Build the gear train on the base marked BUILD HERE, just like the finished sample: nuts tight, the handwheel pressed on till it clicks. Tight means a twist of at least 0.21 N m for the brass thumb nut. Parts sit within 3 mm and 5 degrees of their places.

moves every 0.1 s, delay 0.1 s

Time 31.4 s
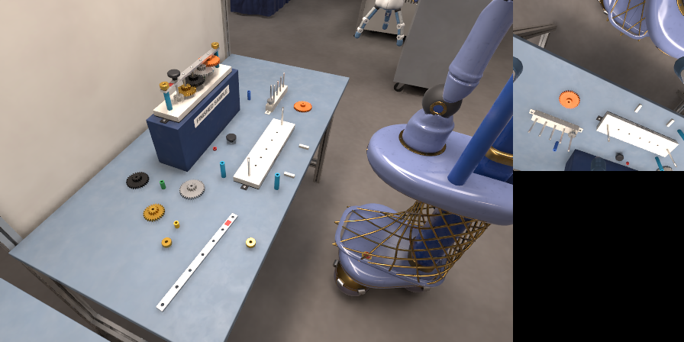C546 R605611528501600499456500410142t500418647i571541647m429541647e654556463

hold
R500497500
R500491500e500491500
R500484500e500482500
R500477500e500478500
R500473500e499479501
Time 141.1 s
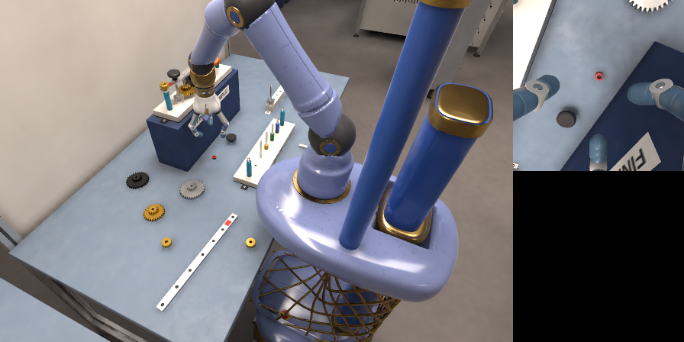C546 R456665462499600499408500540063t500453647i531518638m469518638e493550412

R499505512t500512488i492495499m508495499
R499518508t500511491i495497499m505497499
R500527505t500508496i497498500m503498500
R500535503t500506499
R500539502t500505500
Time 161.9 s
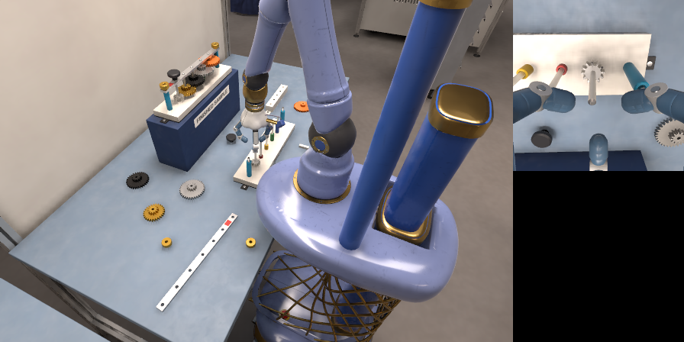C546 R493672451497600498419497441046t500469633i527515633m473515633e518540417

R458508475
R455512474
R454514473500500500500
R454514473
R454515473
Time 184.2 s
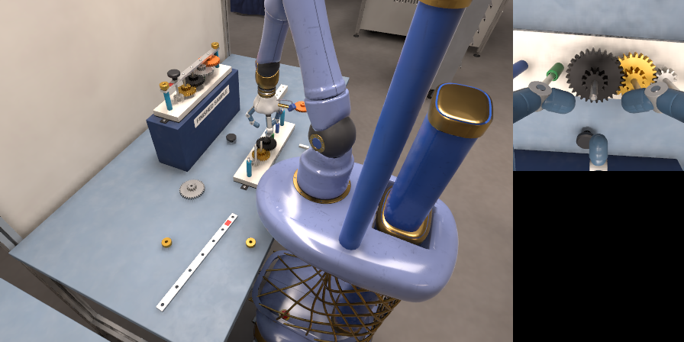C546 R503672474500600501424501435046t500469632i527515633m473516633e518543427

R462506473499502500500
R460512472
R459516471499501500500
R459517471
R460518470500501501500
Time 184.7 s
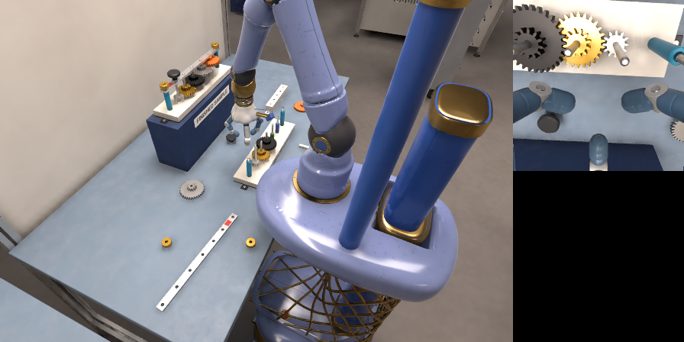C546 R484675459501600501422501437046t500469632i527515633m473516633e508545421

R461518471500501501500
R461517471
R459517471499501500500
R459518472
R459518472500501501500e471519483
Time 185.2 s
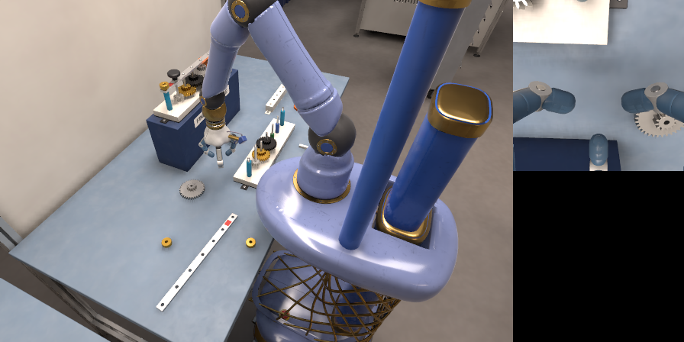C546 R462685443501600500421501439046t500469632i527515633m473516633e493552416

R461517473500502501500e474519482
R465516475e477519485
R472513480e483515489
R481509486e489510492
R490505492e494505496
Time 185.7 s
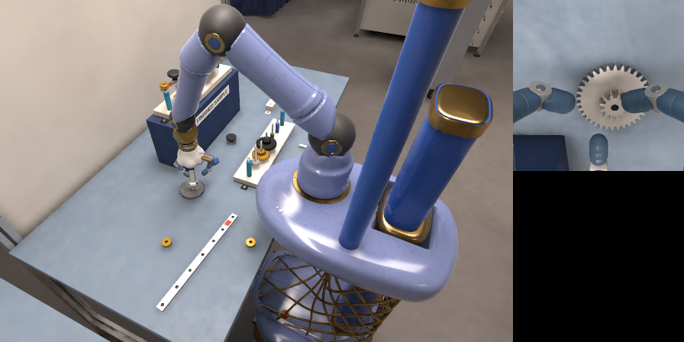C546 R443694429501600500420501440046t500469632i527515633m473516633e479562407

Re498501499
hold
hold
R499507500499501501500
R499515500
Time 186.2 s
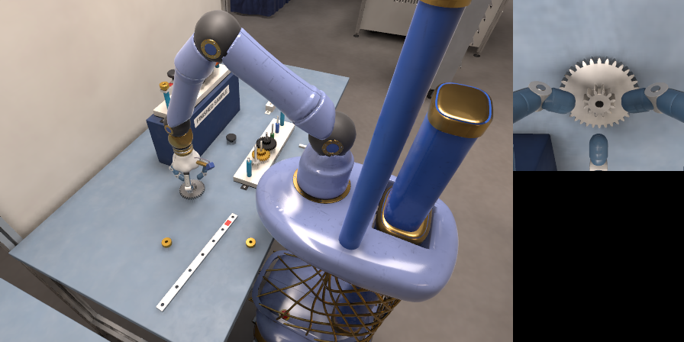C546 R440695427501600500420500440046t500469632i527515633m473516633e477564406

R499516501
R500513501
R500507500
hold
hold
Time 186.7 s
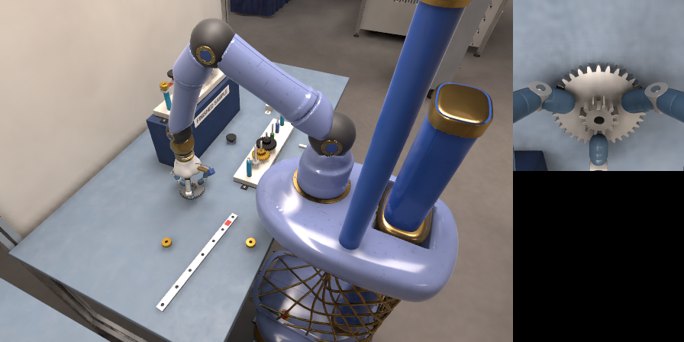C546 R440702427500600499419499441046t500469632i527515633m473516633e474568408

hold
Rt500503501i495498500m505497500
hold
Rt500503500i495498500m505497500
Rt500506500i496497500m505497500
Ri496497500m505497500
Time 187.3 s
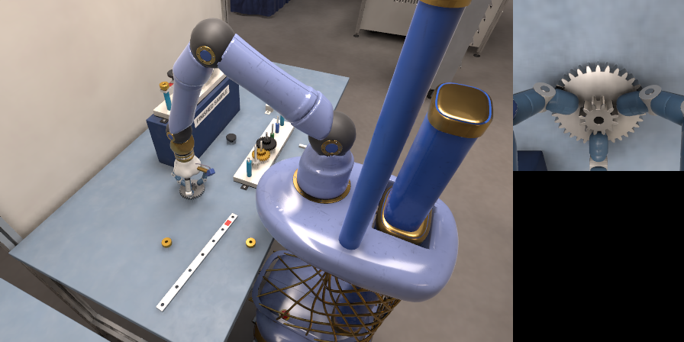C546 R440702427500600499419499441036t500472633i522513633m478513633e474568408

Ri496497500m505497500
Rt500503500i498499500m500500499
Rt500499499i498500499m502499498
Rt500502497i494497496m507496495
Rt500506496i489494493m512493493
Rt500508495i487492491m514492491
Rt500508496i487493492m513493492
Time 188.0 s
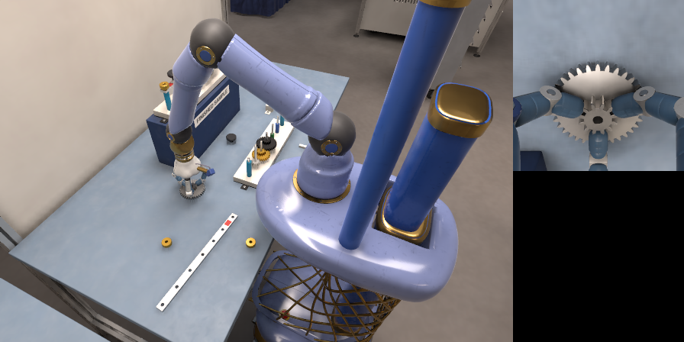C546 R440702427500600499419499441028t500477632i519510632m481511632e474568408

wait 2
R500492501
R502483502
R509474508500499500500
R517467514
R524466520
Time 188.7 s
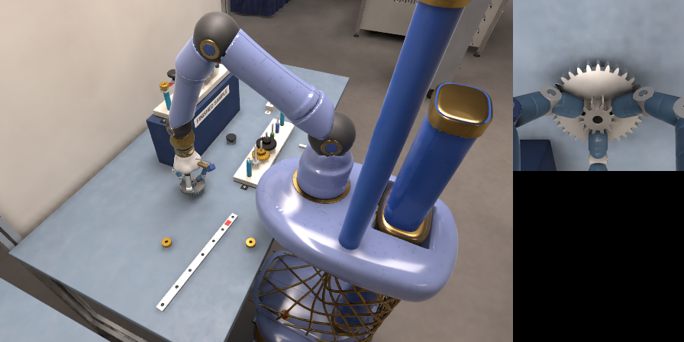C546 R441696429500600499420499441028t500477632i519510632m481510633e478564408

R529467523500499500500
R531469526e528478506
R532470528500499499500e528480505
R532471527
R532471527500499499500
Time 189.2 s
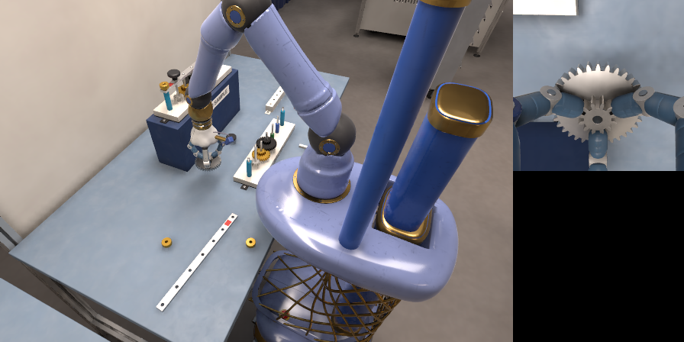C546 R456679442499600499420499439028t500477632i519510632m481510633e493550412

R530472526
R527475524
R520482517
R513488511500499500500
R506493506
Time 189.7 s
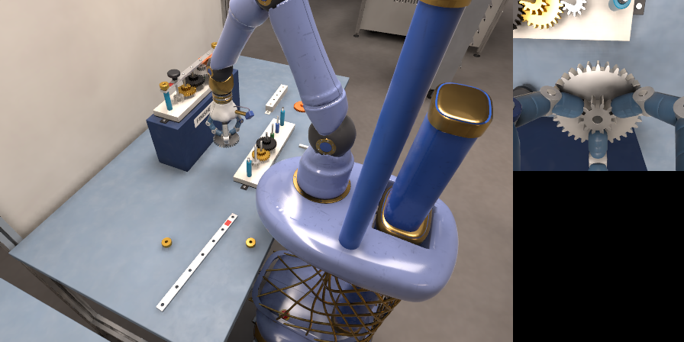C546 R471667454500600499421499439028t500477632i519510632m481510633e507543415

hold
R500498500
hold
hold
B497494500
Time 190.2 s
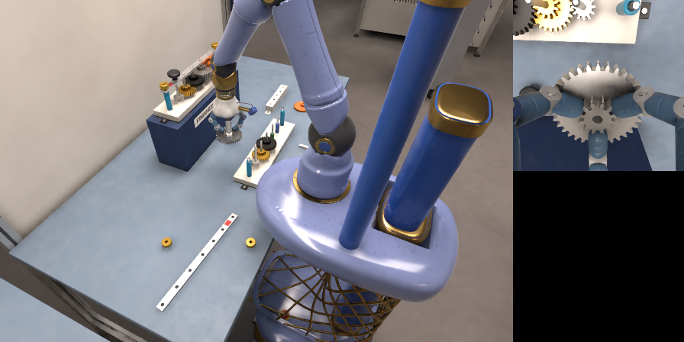C546 R472665456500600499421499438028t500477632i519510632m481510633e509542415

B493484500
R502498501500500500500 B489475500
B486469500
B484467500
B486471500
